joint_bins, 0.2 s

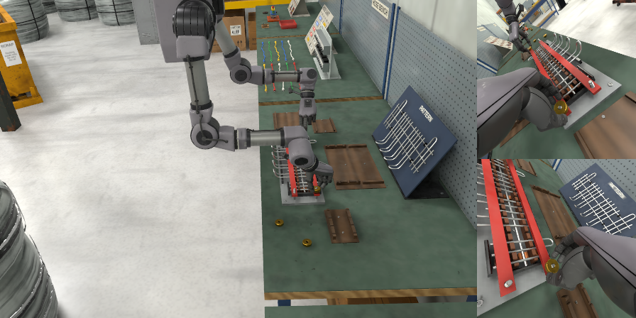R joints -5 6 93 31 -61 -48, 420 -237 66, 0 -1 -100, 76 65 -1, 30, tips 15 25 124, 23 71 126, 5 69 125, -11 41 59, -27 38 54. L joints 15 7 72 42 -93 -100, 427 228 67, 0 1 -100, 14 99 1, 30, tips 16 -24 125, 22 -69 126, 5 -68 125, -11 -40 59, -27 -38 54. Torso joints 709. Base. Camera 213 -1455 955, -5 85 -52, 100 1 -7

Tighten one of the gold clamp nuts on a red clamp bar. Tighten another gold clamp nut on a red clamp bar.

149 138 108 163 87 60 98 128 128 128 128 128 128 128 128 128 128 127 131 128 128 131 102 131 160 129 169 193 100 128 127 128 128 128 128 128 128 128 128 128 130 128 128 131 128 128 128 128
